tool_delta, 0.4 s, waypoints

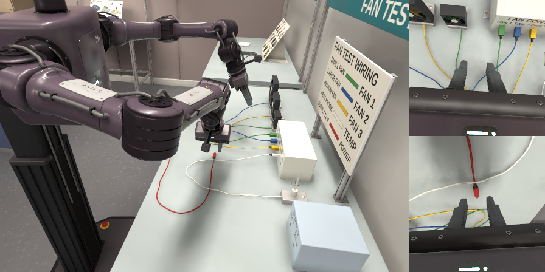R 44 524 730, 7 91 41, -99 0 17, 32. L 190 430 928, 44 89 -7, -15 0 -99, 32. Base. Camera 587, 1 55 84, 100 -2 0

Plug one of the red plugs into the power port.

R501498551498499497500 L500499500 B500500500
